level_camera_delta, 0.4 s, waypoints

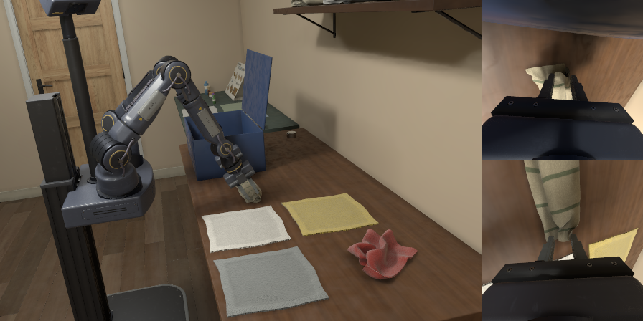R -14 674 1517, 43 90 9, 88 -44 19, 32. L -59 674 1732, 43 90 9, 88 -44 18, 32. Base. Camera 711, -3 33 94, 100 8 0

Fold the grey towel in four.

R466418455494500531500 L454426485493499526500
